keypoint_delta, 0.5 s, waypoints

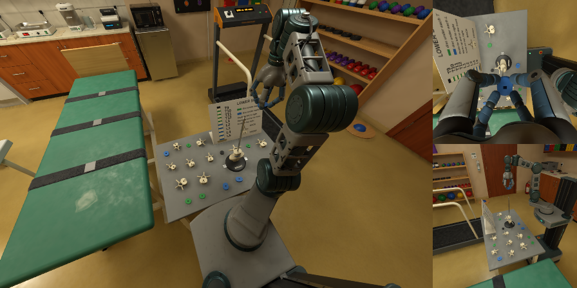R 203 370 521, 0 100 1, -48 1 -88, 34, tips 0 -25 157, 26 0 157, 0 28 158, -27 0 156. Base. Head -22 52. Camera 855, 0 78 62, 100 0 0

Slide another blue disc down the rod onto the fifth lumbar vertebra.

R431537495489500486511499509t500510496i484501493m501483492r514501494 B500500500
